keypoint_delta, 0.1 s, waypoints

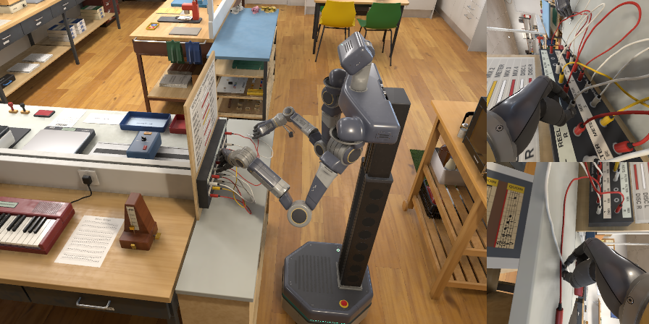R 59 1210 1810, -60 70 40, -65 -12 -75, 1, tips 11 36 124, 16 58 125, 6 45 63, -10 43 56, -22 42 51. L -116 1048 1320, -69 71 10, -13 0 -99, 2, tips 17 -35 124, 16 -59 126, 7 -44 64, -9 -41 57, -21 -41 51. Base. Camera 1222, 0 61 79, 100 1 0

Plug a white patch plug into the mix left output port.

R499502500497501497503502503t505518493i503482493m500500501r500500500l501499500 L497502499500500493500500504t499505500i499496500m500501501r500500500l500500500 B500500500
